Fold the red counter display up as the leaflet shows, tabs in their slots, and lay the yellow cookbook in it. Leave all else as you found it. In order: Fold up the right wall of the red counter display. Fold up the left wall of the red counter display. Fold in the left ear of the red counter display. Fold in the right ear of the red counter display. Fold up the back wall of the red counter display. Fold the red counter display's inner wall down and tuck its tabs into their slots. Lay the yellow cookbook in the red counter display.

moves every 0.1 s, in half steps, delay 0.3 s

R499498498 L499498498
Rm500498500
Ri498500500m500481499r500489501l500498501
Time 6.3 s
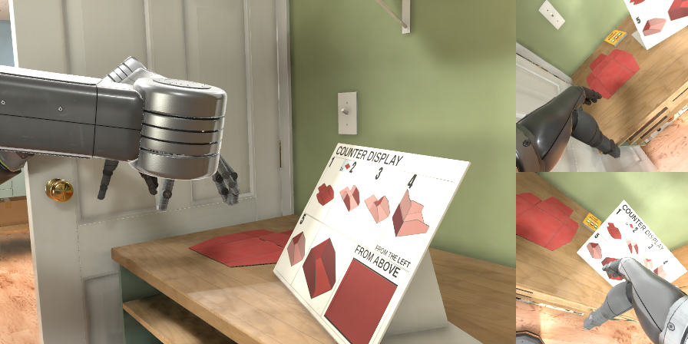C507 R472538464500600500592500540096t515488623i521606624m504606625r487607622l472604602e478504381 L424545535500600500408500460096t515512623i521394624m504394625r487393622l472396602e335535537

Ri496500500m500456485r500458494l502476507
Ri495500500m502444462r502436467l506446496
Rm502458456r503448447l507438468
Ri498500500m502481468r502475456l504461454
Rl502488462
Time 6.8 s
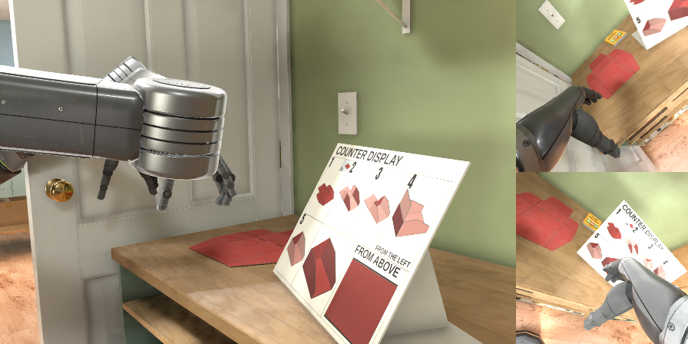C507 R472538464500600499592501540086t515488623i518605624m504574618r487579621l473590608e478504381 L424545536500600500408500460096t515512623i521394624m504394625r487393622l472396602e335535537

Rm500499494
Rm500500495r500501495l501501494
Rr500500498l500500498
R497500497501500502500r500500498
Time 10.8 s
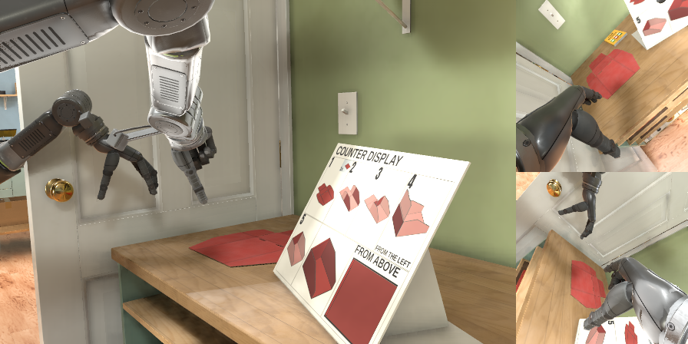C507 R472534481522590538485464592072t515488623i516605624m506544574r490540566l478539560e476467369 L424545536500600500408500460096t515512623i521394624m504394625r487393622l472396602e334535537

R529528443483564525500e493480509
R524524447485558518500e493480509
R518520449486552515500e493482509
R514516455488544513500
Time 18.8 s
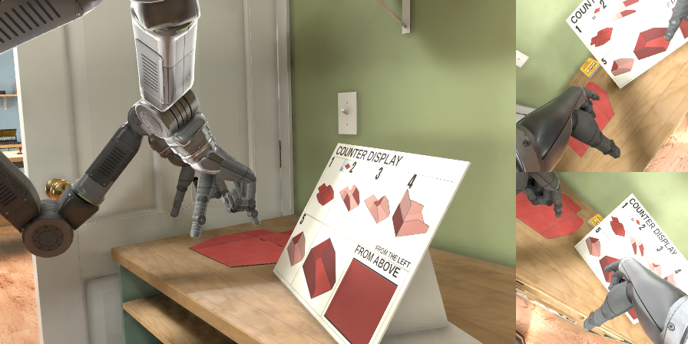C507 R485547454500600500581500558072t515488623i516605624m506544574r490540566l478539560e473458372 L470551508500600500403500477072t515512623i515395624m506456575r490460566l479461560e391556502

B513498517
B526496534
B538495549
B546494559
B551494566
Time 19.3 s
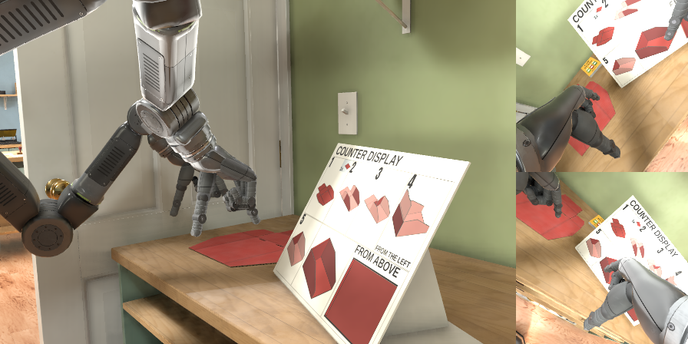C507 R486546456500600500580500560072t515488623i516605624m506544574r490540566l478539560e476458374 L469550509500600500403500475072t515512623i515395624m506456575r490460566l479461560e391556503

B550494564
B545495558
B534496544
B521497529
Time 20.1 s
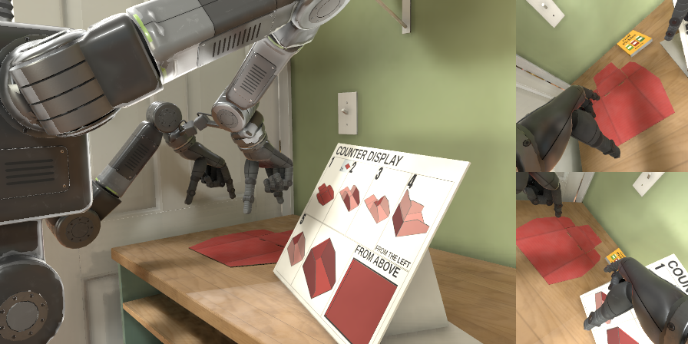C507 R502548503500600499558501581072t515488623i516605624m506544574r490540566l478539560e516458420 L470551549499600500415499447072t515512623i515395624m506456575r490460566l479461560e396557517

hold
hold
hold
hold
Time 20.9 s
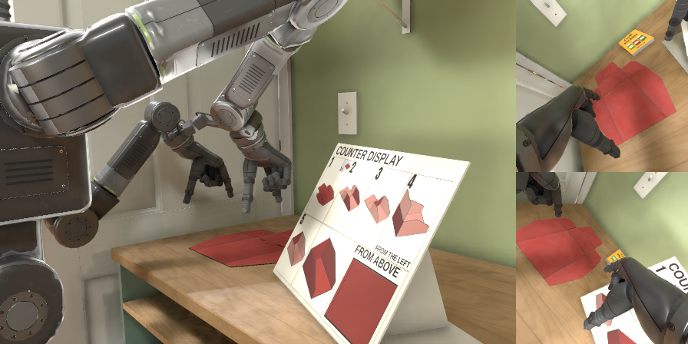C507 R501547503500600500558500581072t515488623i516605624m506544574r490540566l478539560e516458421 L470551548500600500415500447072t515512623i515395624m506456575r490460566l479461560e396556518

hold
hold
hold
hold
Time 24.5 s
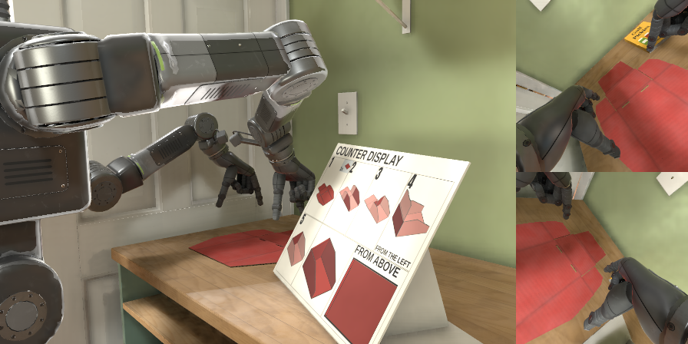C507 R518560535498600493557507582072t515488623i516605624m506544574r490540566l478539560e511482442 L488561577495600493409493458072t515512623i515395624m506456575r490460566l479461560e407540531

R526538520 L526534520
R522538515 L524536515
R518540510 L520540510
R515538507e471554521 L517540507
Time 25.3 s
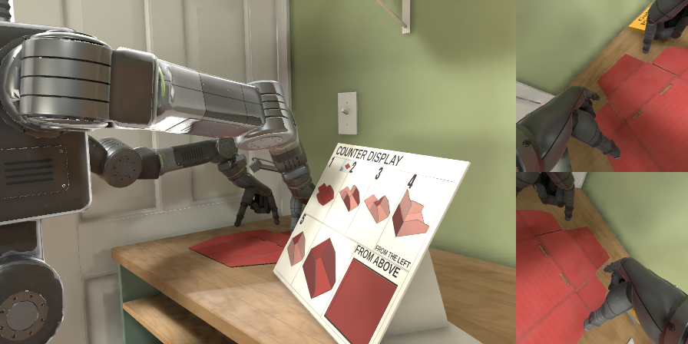C507 R527576545499600492557507582072t515488623i516605624m506544574r490540566l478539560e499502454 L498577586495600492409492460072t515512623i515395624m506456575r490460566l479461560e418527532

R499496496
hold
hold
hold
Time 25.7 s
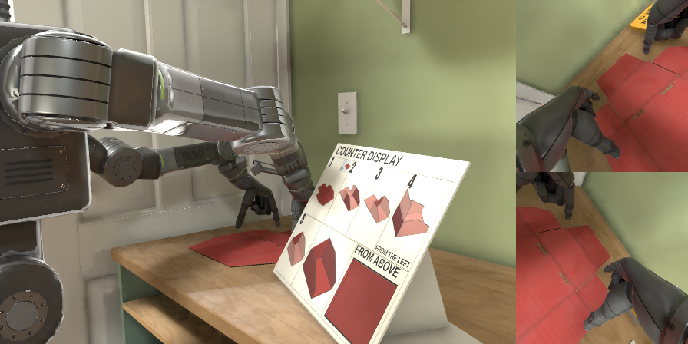C507 R528577545499600492557507582072t515488623i516605624m506544574r490540566l478539560e499504455 L499577586495600492408493460072t515512623i515395624m506456575r490460566l479461560e419526532

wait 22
R496512495 L498512494
R493526492e493528498 L495526493499500498500
R490528491e495530493 L492526490
R492516488e504518492 L488512491
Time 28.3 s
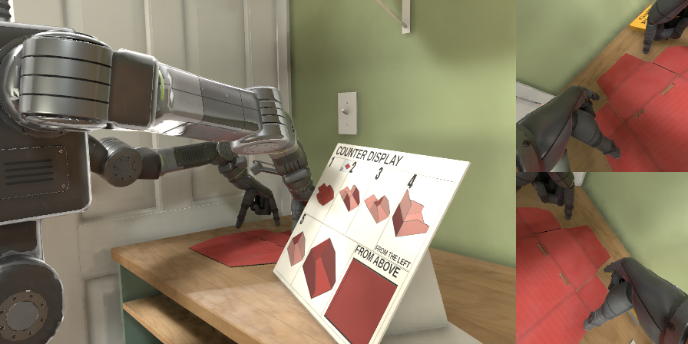C507 R527577546499600492557507582072t515488623i516605624m506544574r490540566l478539560e498505455 L499577586495600492408493460072t515512623i515395624m506456575r490460566l479461560e419526532

R483504489500496500500e509508490 L481504488502496499500
R477500489500490500500e514506487 L469502485500492500500
R468500494500482500500 L452500483500484500500
R461500499500476500500 L437500484499476503500
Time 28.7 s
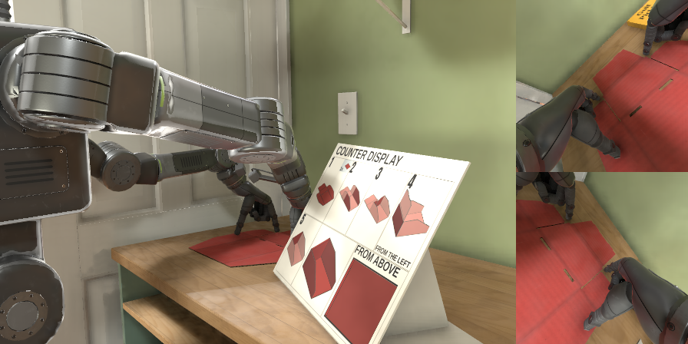C507 R526582545499600492557507582072t515488623i515606623m506544574r490540566l478539560e498509454 L498582585496600492408493460072t515512623i515394623m506456575r490460566l479461560e417529531

R453498499500468500500i500498501 L427500479499470503500i500502501
R449498499499464503500 L421500475498466501500
R449498499499462503500i501498501 L420500471500464500500i500503501
R451500498500462500500i501498501 L421500468499462503500
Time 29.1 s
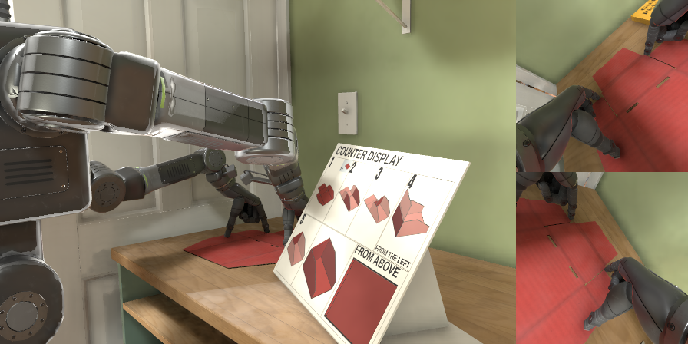C507 R521582544500600493548506588072t515488623i515607623m506544574r490540566l478539560e501509451 L489582583497600493413494451073t515512623i515393623m506456575r490460566l479461560e407541529

R451500498500464500500 L426500469499464503500
R454500497498468501500 L433500471499468503500
R463500498499474503500i501499501 L447500476499474503500
R471500497501480502500 L460500482499480503500
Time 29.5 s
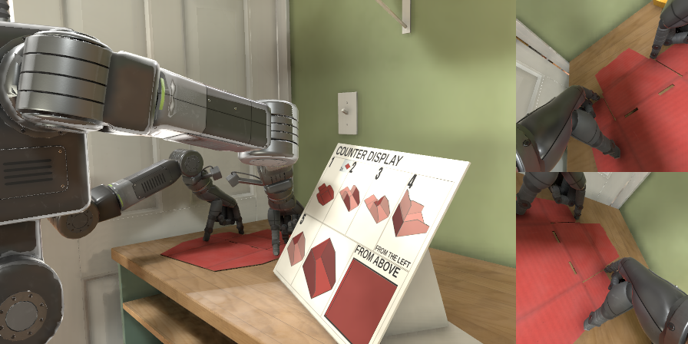C507 R511582545502600493523506597071t515488623i515605624m506544574r490540566l478539560e503510449 L474582577500600492428495431072t515512623i515394624m506456575r490460566l479461560e394554523

R484500497i502499500 L478500491
R495500498498496501500 L492500494499496503500
Ri502502500 Li500502500
hold
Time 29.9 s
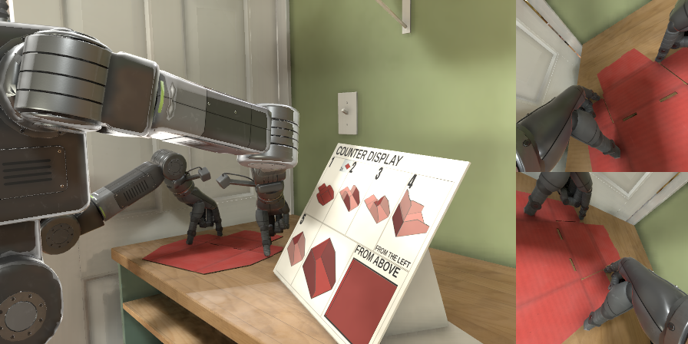C507 R503582545503600494505506600071t515488623i515604624m506544574r490540566l478539560e503511448 L463582573501600492442494419072t515512623i515395624m506456575r490460566l479461560e386560517

Ri501504499 Li500503501
Li500504501
L499500498i500506502
Li500507502
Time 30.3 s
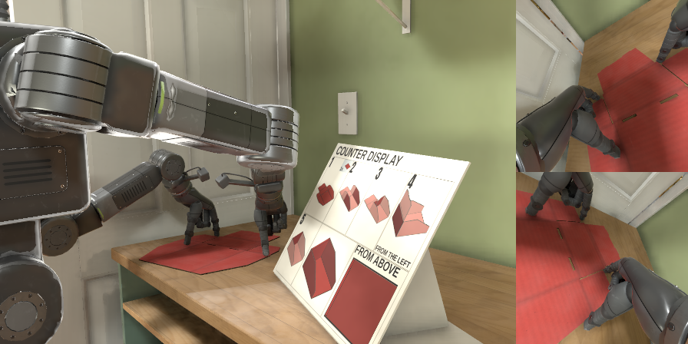C507 R502582545503600493503506600071t515488623i515604624m506544574r490540566l478539560e503511448 L462582573501600492443494418072t515512623i515394623m506456575r490460566l479461560e386560517

Li500508502
Li500509503
Li500510503
L499502496498500501500i501510502
Li501509502
Ri500501500
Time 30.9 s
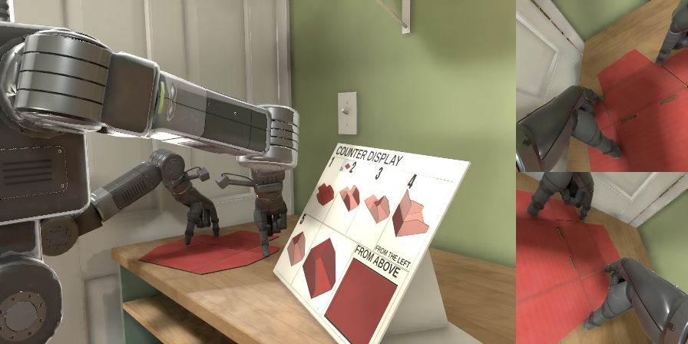C507 R502582545503600493503507600072t515488623i516606624m506544574r490540566l478539560e503511448 L462582573501600492443494418070t515512623i515397624m506456575r490460566l479461560e386560517

hold
hold
hold
hold
hold
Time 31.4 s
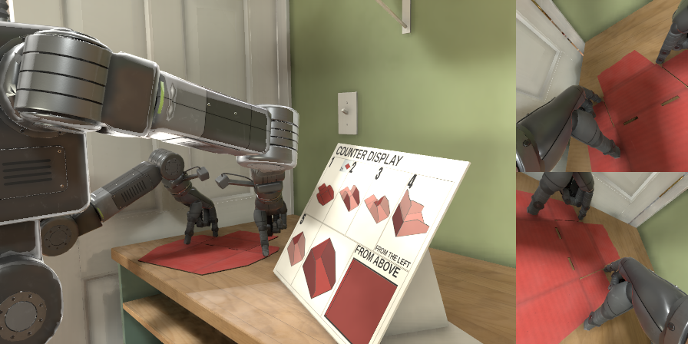C507 R502582545503600493503507600072t515488623i515606623m506544574r490540566l478539560e503511448 L462581573501600492443495418068t515512623i516401626m506456575r490460566l479461560e386560517

hold
Ri500499500
hold
Li500506501
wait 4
Ri500498500 Li500507501
L499502496
R504486499i500497501 L499492498
R504472501i500495502e503478503 L502476499
R504462499 L507466502500502500500i500505501
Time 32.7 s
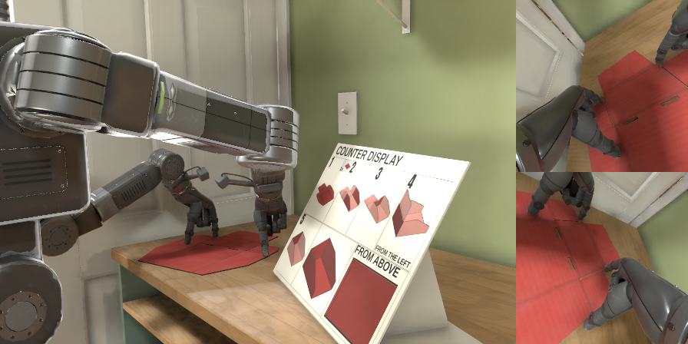C507 R502582545503600493503507600072t515488623i515606623m506544574r490540566l478539560e503511448 L462581573501600492443495418068t515512623i515402625m506456575r490460566l479461560e386560517

R502460495500502500500t500502501i500499501 L511460500t500497501i500494500
R505464490502506499500i500501500 L512466498502506499500t500498500i500489498
R505464485502510499500t500501500i500499500 L518466498504510499500t500499500i500492498
R506468481501512502500t500503501 L521470499506514498500t500498501i500497499
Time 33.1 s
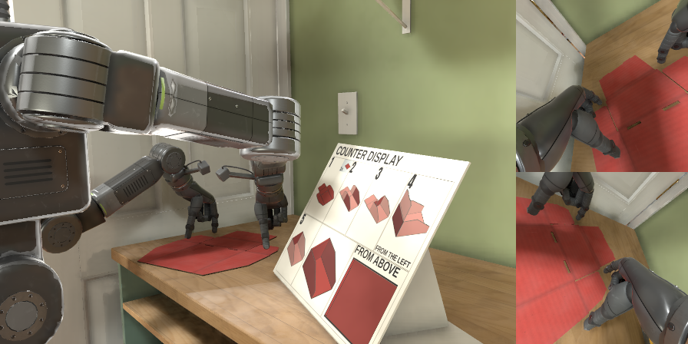C507 R503577545503600493503507600070t515488623i515602625m506544574r490540566l478539560e504508448 L463577573501600492443494418065t515512623i515409627m506456575r490460566l479461560e387559518

R507468477501516502500t500504501i500496501 L525470498505516496500t500495501i500498499
R509470471503518501500t500506501i500494501 L526472495507520495500t500493502i500498500
R510470467503520501500t500502500i500497500 L530474494509524495500t500486502i500507501m500500498r500500499l500499498
R512474462503524501500t500504500i500496500 L533476493511528494500t500497500i500499499m500500499r500500501l500500499
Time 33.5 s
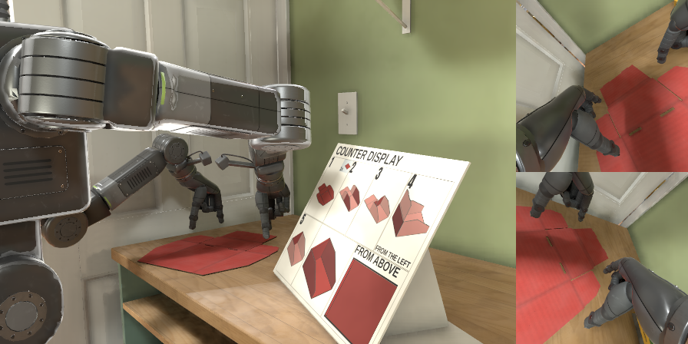C507 R504571542502600493510506599067t515490624i515601625m506544574r490540566l478539560e508504445 L466571574502600495437497423065t515510624i515402626m506456575r490460566l479461560e389557521

R513474457503528501500t500506500i500496500 L537478491511530494500t500497499i500502499
R513478453503530503500t500505500i500494500e525478464 L541482490510532492500i500500499m500500501r500500501
R513478451503530503500t500504500i500495499 L543484489512534492500t500498499i500503499
R508486463503522501500t500504500 L531490491509524495500t500496499i500504500
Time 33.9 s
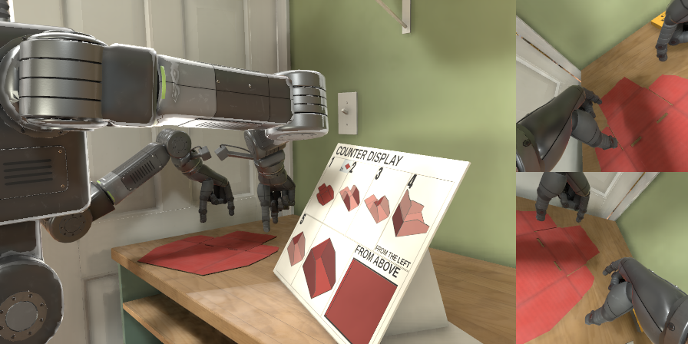C507 R506565536501600495526504597058t515496624i515596625m506544574r490540566l478539560e513499439 L473566573504600500424503435054t515500625i515405626m506456574r490460566l479461559e391555523

R504494482t500504500i500496500 L513494495505512496500i500504499
Rt500512500i500488500m500500498r500500498l501500498 Lt500489501i500510501m500500498r500500498l500499499
Rt500501499i500500499m501500500r500500501l501500500 Lt500499500i500501499m501500500r500500499l500500501
Rm500500501r500500501 Lt497501500i499499499m501500500l500500501
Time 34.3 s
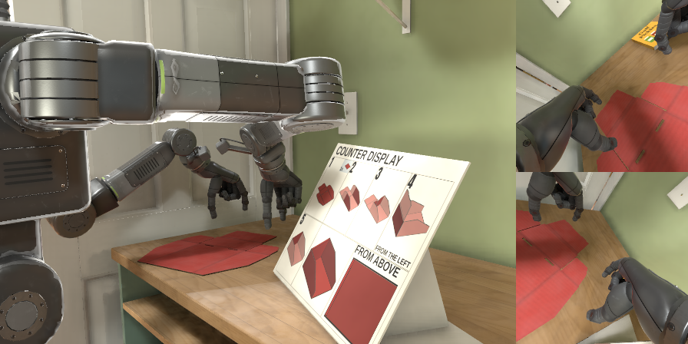C507 R508562528499600498542503591049t515502625i515589625m506544574r490540566l478539560e518496432 L480564572509599505413510451050t515497624i515408625m506456574r490460566l479461559e393552525

Rt498496499m500500501r500500501l500500501 Lt498504499m500500501r500500501
Rt499498499 Lt499502499
B499495507
B496486521
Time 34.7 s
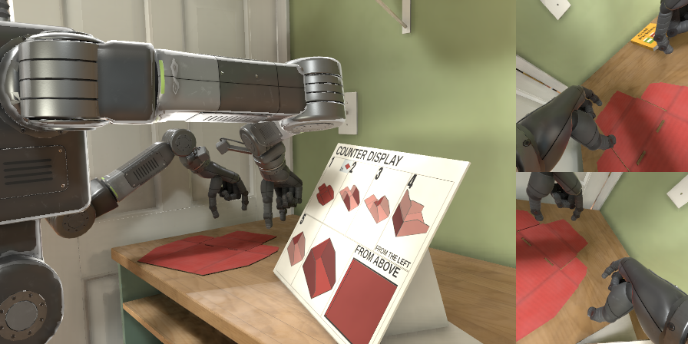C507 R509562528499600497542503591045t516505624i515588624m506543574r490540566l479539560e518496432 L480564572510599505413511452046t514494624i515411624m507456574r490460565l478461560e393552525

Lt501501500 B493475539
B491466553
B489459562
B488456565
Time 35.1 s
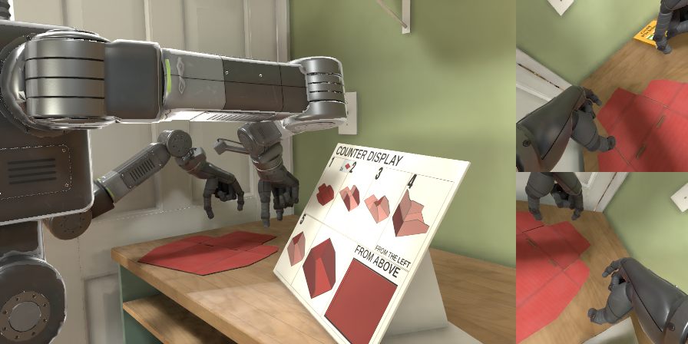C507 R506562530499600497538503592047t515504623i515589624m506544574r490540566l479539560e519496432 L476565572510599505415511448047t514495623i515410624m506456574r490460566l478461560e391552522

B489457565
B491462558
B492469548
B494480532
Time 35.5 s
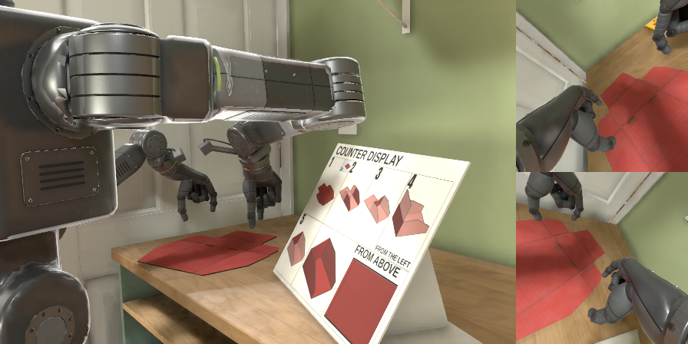C507 R496562529499600497521503598047t515504623i515589624m506544574r490540566l479539560e526496437 L459564565508599508426511434048t515496623i515410624m506456574r490460566l478461560e384553503

B497491515
hold
hold
hold
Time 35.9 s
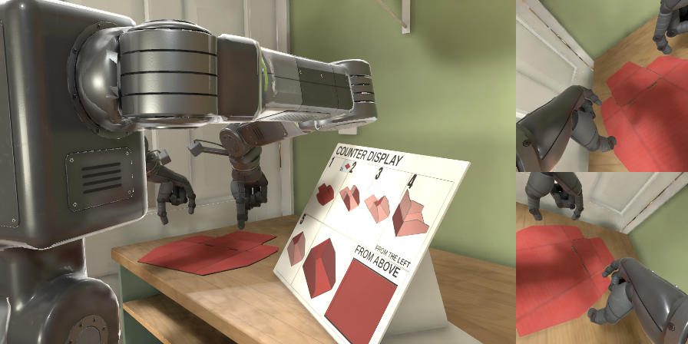C507 R489562529499600497508503600047t515504623i515589624m506544574r490540566l479539560e530496442 L448564561507599509435511425048t515496623i515410624m506456574r490460566l478461560e381552487

hold
hold
R512506487502508499500t501503496i500497496 L516498490507510491500t500497496i500503495
R521514480502516499500t501506500i500494500 L529500486514520485500t501494499i501505500l501500499
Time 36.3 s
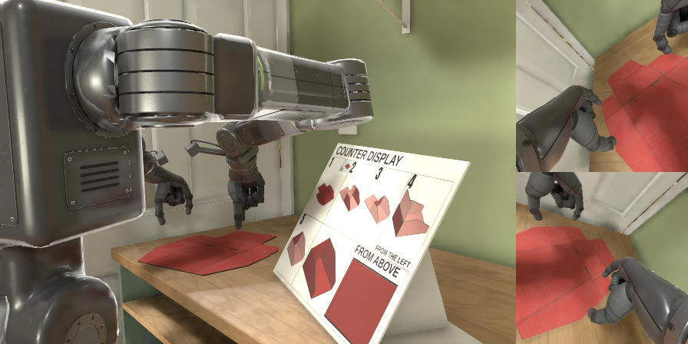C507 R488562530500600497508503600047t515504623i515589624m506544574r490540566l479539560e531496443 L447564561507599508435511425048t515496623i515410624m506456574r490460566l478461560e381552487

R524520477502520499500t501519500i501482499m500500498r500500498l500500498 L535502484517524481500t501482500i502518499m500500498r500500498l501499498
R522520479503520501500t500500498i500497493m500500501r501500500l501500500 L535504484516524480500t500500498i500503493m500501500r499500500l501500500
R522520479502520499500t499498493m500500501r500500501 L533506484514522480500t500502493i500499492m500500501r500500501
R521520480502518499500t499493493i499507492m500500501r500500501l500500501 L529508486513520483500t499506493i499494492m500500501r500500501l500500501
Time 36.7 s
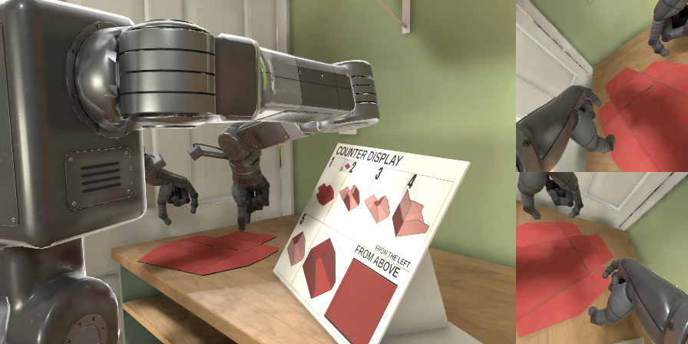C507 R491564528500600498515502599041t516508622i515585622m506544574r490540566l479539560e532496441 L451564560515598513430520432042t515492622i515414623m506456574r490460566l479461560e380554485

R519518481502516499500t500501491i500500493 L527510486514518485500t499499492i500500493
R517520483500514500500t501504492i500498495 L524512490512518485500t500496492
R516518486500512500500t500508499i500493499m500500499r500500499l500500499 L522514490510516486500t501492498i501507499m500500499r500500499l500500499
R514518487502510499500t500502497i500499497m500500499r499500500l501500500 L520514491509514488500t500499497i500502497m500500501r500500499l500501500
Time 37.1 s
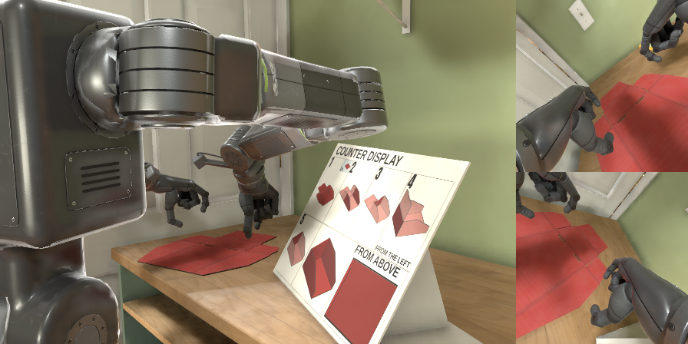C507 R496568524500600499528501596038t515510616i515582614m506544575r490540566l479539560e534499439 L458566557530594520424535446038t515490616i515418614m506457574r490460566l479461560e378557481

R511518488502510499500t499501500i500499500m500499500r499500500 L518516490507512491500t500498498i500500499m500500501r499500500
R509518488500508500500t500507497i501493497m500500499r500500499l500500499e501504497 L516516490507510491500t500493498i501506497m500500499r500500499l500500499
R507518491500508500500t500499498i500500499m500500501r501500500l500500501 L510518492506508492500t500500498i500500499m500500499r500500501l500499500
R506518494t500501500i500499499l501500500 L509518495504506494500t500499500i500502499
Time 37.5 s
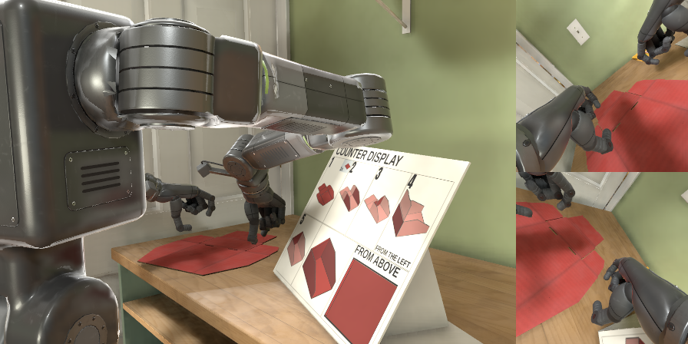C507 R499573521500600500536500593029t515516611i516577609m506544574r490540566l479539559e536502437 L463569556540589522422545457030t515485611i516423610m506457574r490460566l479461559e377558479

R504518494500504500500t501498497i500503499m500500501r500500501l500500501 L505520496503504497500t501502497i500498499m500500501r500500501
R502518495 L503522497
R501518496 L501526497502502499500
R499518498 L501530497
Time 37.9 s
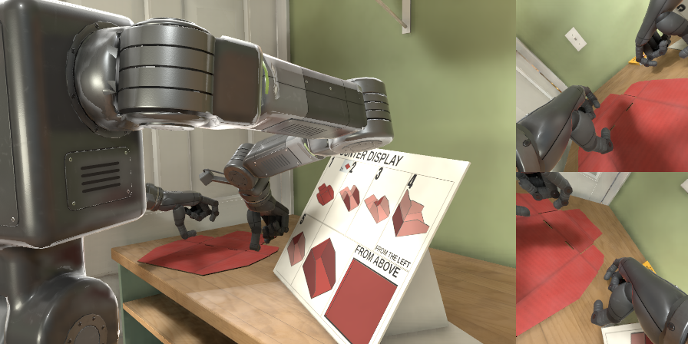C507 R500577520500600500540500591027t515517609i516576608m506543574r490540566l479539560e536504436 L466573555545586523422551463027t515483609i516424608m506456574r490460566l478461560e376559478

R500512500 L499532498
R499508498 L499526498
R499504498 L499516498
hold
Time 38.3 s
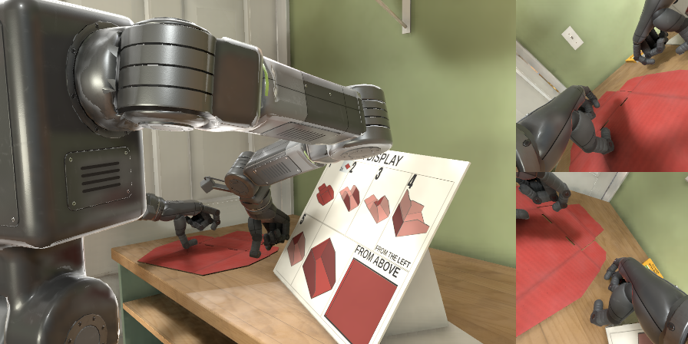C507 R501581520500600500541500591027t516517606i516576607m506543574r490540566l478539560e535506436 L466579555546586523422551465028t517483606i516424607m506456575r490460566l478461560e376560477

hold
L499514498499500498500t500501500
hold
hold
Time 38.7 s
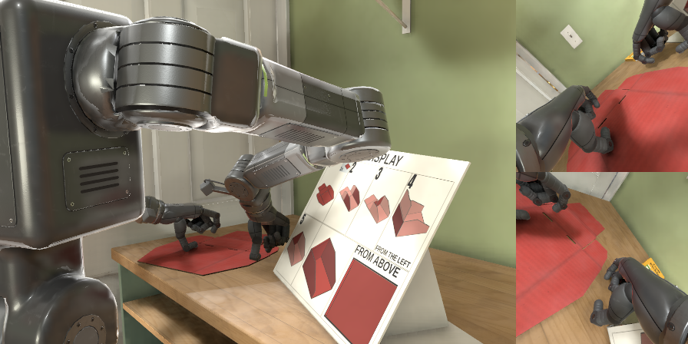C507 R501582520500600500541500591027t516517606i516576607m506543574r490540566l478539560e535507436 L466580555545586524422551464027t516482606i516424607m506456575r490460566l478461560e377560477

Lt500502500
R498498501
R499498503
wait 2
Lt500503500
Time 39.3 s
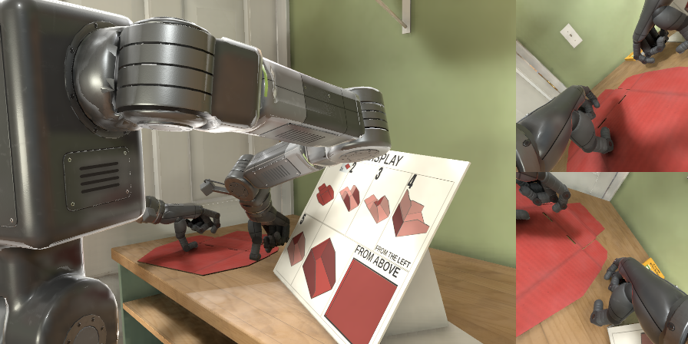C507 R500582520500600500541500591027t516517606i516576607m506543574r490540566l478539560e535507436 L466580555545586523422551464027t516482606i516424607m506456575r490460566l478461560e377560477

hold
R500506500
R501516502 L499514498501500497500t500503500
R499524503499498498500 L499516498
R498522505
R491516505
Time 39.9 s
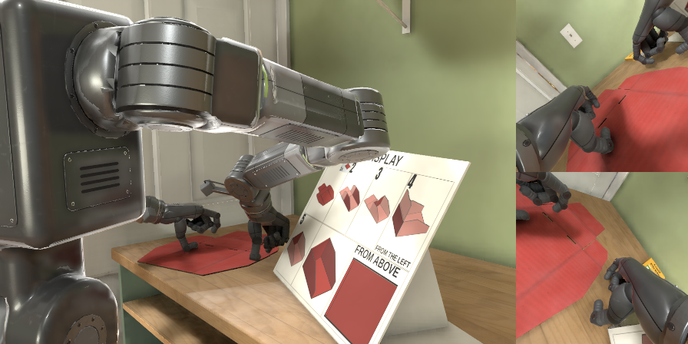C507 R501583520500600500541500591027t516517606i516576607m506543574r490540566l478539560e535507437 L466580555545586523422551464027t516482606i516424607m506456575r490460566l478461560e377560477

R488508508 L501516496
R484502510
R483502512 L502516495
R484502510502500499500i500501501e488498513
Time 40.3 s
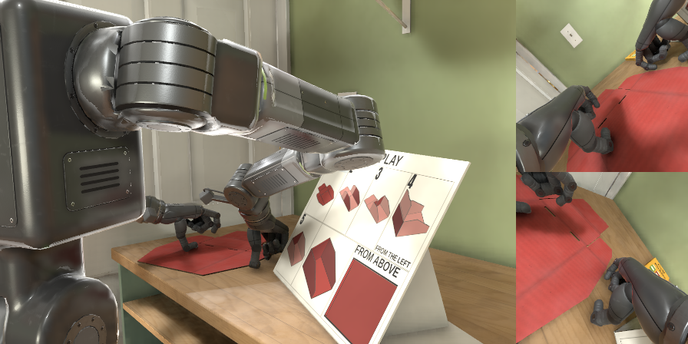C507 R500586521501600500540500591027t516517606i516576607m506543574r490540566l478539560e533510437 L466580555545586524422551463027t516483607i516424607m506456575r490460566l478461560e377560477

R484500508504500501500 Lt501502500
R485498505509498497500
R485494505517498494500 Lt503501500
R485490505524498490500
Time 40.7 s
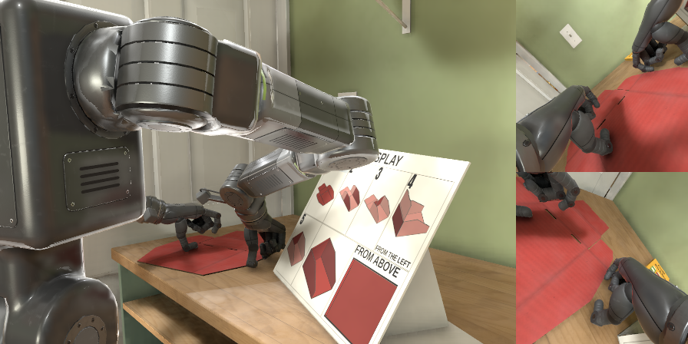C507 R499586522501600501542499591027t516517606i516575607m506543574r490540566l478539560e531510439 L466580554545586524422550464028t514484607i516424607m506456575r490460566l478461560e377560477

R485486505530500488500 Lt504500500
R485486505531502485500
R485484505533506484500 Lt505500499
R484486508528514488500e480522509
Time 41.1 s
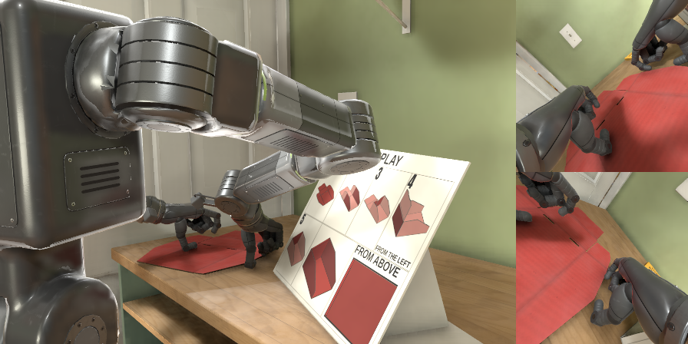C507 R498585523507599513542485590028t516517606i516577608m506543574r490540566l478539560e531512438 L466580555544586524421550464029t513484607i516424607m506456575r490460566l478461560e377560477

R482490508518524498500e469520519 Lt506500499
R481496511510530505500i500499499e464520523
R486498509504530505500 Lt506501500
R495492504501522504500 L507514491504496492500
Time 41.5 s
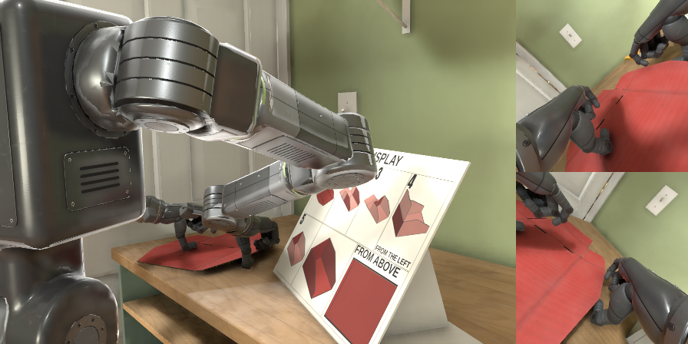C507 R497583525518593531548464580028t516517606i516577608m506543574r490540566l478539560e530517438 L466580555544586524421550464028t514483606i516424607m506456575r490460566l478461560e377560477

R499482503t504500500 L511508488510488486500
R497476503 L514506485516480480500
R496474506t506500500 L517506481517476477500t506501500e504532439
R492476507t506500500 L518508479518474479500e514530436
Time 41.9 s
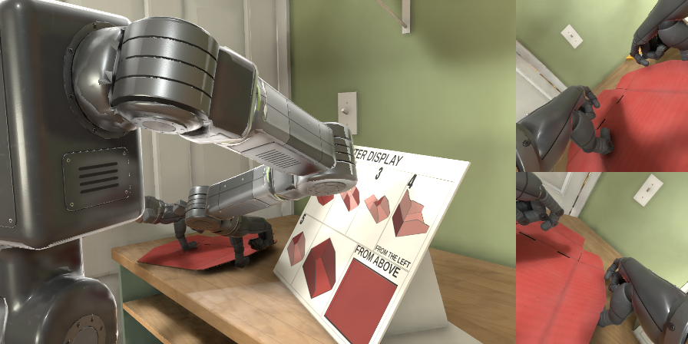C507 R495582525520593530561464570027t512517606i516577607m506543574r490540566l478539560e524520441 L466580555545585526423552464027t515483606i516424607m506456575r490460566l478461560e377560477

R490478508499502503500t507500500 L522510478515472482500e536530426
R487480511496502506500t507500500 L519514483510472486500t508502500e554526424
R486482513491500510500 L513514489503474490500
R483482519484496514500t506500499 L503514497499476492500
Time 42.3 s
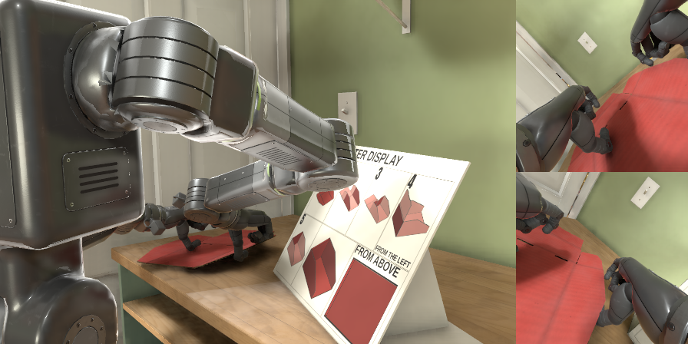C507 R495579526520593530562464570027t513517607i516577607m506543574r490540566l478539560e525519442 L468577554549575544436565460026t514482606i516424607m506456575r490460566l478461560e378565467

R479482524481490519500 L500514500497478492500
R475482530483486523500 L496514501495482491500t506504500e537502466
R473484533487484524500 L496512501492484490500t506505500e529500473
R470486534493486523500 L496512501493484492500t505506500e524498477
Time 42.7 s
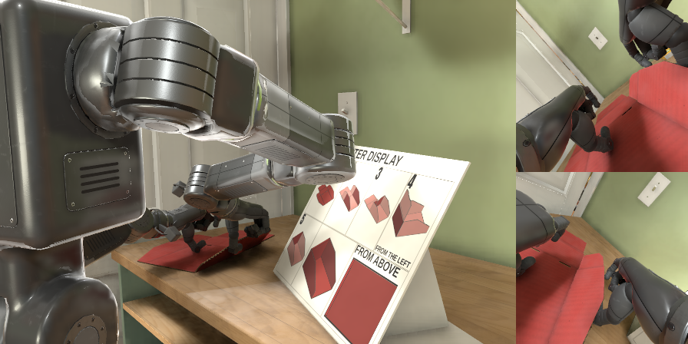C507 R492576528513597523562474574027t517517607i516577607m506543574r490540566l478539560e524516443 L469577553544572553446569451025t517481606i516424607m506456575r490460566l478461560e390569454

R467488533500490519500t502500500 L500512500495486493500e524498477
R465492533503494516500t501500500 L501512497498488494500t504507500e517498481
R463500534507496514500 L501514496e508500487
R463508534507496513500t501500500 Lt503507499e501502491
